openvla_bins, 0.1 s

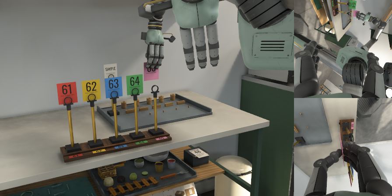R 20 -141 1299, -8 99 14, 41 16 -90, 0, tips 0 -9 144, 23 4 147, 0 5 147, -23 6 145. L 101 -141 619, 19 22 96, -12 -96 24, 126, tips 0 76 145, 23 -74 147, 0 -74 147, -23 -74 147. Base. Camera 527, -3 -96 -27

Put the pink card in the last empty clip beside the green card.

130 130 121 128 128 128 0 128 128 128 128 128 128 128 128 128 128 128 128 128 128 128 128 128 128 255 128 128 128 128 128 128 128 128 128 128 128 128 128 128 128
